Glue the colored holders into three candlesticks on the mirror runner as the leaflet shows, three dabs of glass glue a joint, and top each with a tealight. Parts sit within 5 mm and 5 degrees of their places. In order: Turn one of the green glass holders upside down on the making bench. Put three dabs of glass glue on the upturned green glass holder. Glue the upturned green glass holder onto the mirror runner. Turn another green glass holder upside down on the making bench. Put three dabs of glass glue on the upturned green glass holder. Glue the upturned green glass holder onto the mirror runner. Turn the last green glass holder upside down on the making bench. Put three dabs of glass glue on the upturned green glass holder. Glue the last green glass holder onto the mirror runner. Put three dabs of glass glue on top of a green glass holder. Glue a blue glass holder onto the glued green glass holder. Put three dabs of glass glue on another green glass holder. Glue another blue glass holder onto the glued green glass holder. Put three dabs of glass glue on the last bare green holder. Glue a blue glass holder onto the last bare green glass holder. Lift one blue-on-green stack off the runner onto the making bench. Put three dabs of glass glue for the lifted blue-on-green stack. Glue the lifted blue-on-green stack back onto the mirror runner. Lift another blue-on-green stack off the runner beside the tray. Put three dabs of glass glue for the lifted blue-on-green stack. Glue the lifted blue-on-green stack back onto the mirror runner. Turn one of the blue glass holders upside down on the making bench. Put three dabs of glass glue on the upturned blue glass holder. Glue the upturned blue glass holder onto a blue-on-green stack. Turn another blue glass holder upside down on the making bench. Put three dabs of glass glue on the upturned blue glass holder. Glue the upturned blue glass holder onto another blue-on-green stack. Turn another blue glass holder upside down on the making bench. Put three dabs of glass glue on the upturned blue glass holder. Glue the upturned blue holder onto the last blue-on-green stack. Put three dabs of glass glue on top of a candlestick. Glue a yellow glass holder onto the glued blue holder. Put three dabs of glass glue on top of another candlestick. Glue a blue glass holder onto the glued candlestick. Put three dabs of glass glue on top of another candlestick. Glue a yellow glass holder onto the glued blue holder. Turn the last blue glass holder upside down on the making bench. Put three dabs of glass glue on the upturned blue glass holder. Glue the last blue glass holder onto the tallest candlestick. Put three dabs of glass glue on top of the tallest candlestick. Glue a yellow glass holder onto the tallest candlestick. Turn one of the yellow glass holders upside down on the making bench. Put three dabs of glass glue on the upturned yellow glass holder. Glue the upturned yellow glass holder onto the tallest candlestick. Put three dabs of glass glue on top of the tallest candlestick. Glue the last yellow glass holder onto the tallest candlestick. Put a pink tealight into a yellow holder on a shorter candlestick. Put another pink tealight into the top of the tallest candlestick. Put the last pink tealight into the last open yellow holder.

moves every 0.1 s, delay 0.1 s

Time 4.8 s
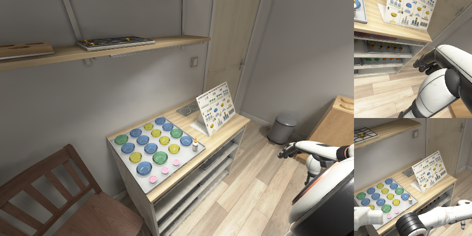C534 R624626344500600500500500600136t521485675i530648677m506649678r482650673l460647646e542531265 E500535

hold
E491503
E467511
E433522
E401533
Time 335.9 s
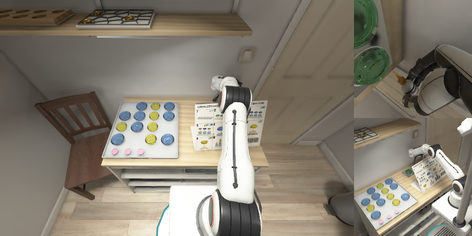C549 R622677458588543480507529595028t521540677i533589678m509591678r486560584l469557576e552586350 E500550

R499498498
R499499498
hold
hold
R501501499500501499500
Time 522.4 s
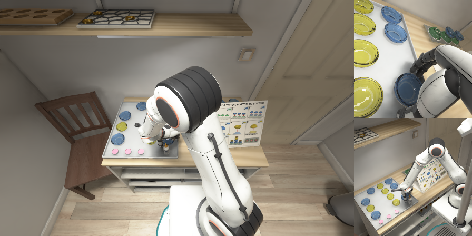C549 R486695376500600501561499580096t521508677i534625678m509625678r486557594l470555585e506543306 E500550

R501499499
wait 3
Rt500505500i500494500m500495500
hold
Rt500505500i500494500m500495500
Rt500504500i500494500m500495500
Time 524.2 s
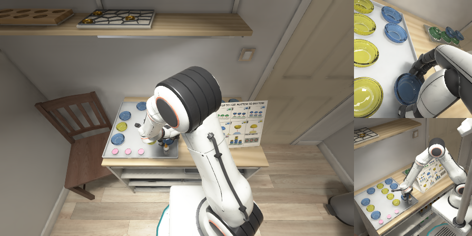C549 R486695376500600501561499580079t521515677i534616678m509616678r486557588l470557580e506543306 E500550

R501498499r500501496l500500497
R501495499r500501496l500501497
R501491500r500501496l500501497
R501486501
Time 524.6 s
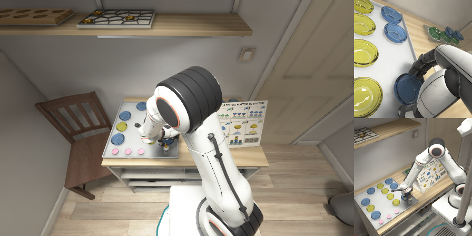C549 R486694376500600501560499580079t521515677i534616678m509615678r486558583l470558575e506543305 E500550

R501481500r499502498l500501498
R502479503
R503479509
R505481520
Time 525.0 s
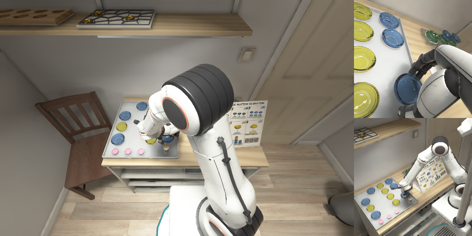C549 R487687377500600501560499580079t521515677i534616678m509615678r486560580l469559573e510540302 E500550

R507484530
R509486538
R510488541500501500500
R510489542
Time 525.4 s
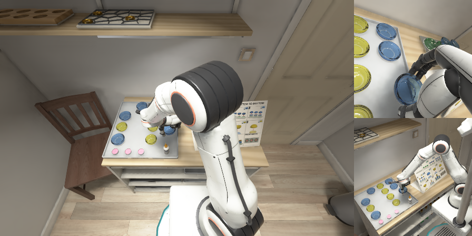C549 R489681389500600500560500580079t521515677i534616678m509615678r486560580l469559573e513539304 E500550

R510491542
R513492541
R517493540
R521495539502501500500
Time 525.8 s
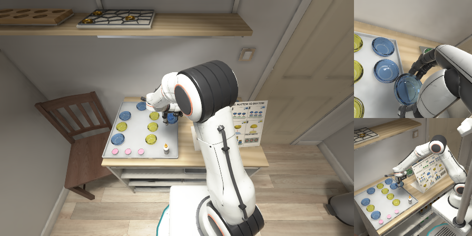C549 R494677408500600499561500579079t521515677i534616678m509615678r486560580l469559573e515543312 E500550

R523498538
R524499538
R525499536501501500500
R528499534
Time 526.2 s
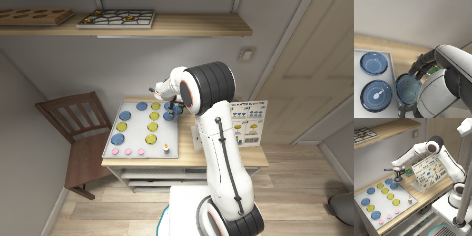C549 R503676425500600499562500579079t522515677i534616678m509615678r486560580l469559573e518549321 E500550

R531499530
R535499525
R539498519502501500500
R542499516
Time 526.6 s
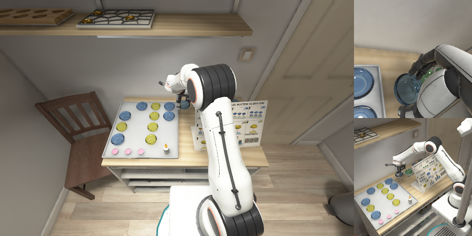C549 R516677439500600499562501578079t522515677i534616678m509615678r486560580l469559573e523554328 E500550

R544499514
R544501512
R544501511501501500500
R544502509
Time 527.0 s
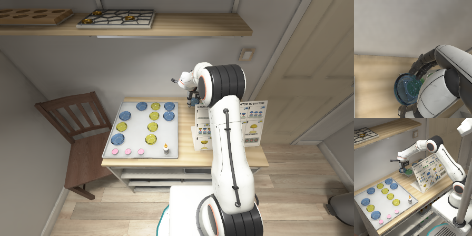C549 R534677446500600500563500578079t522515677i534616678m509615678r486560580l469559573e530555332 E500550

R541502506501501499500
R533504502
R523507500
R514510500
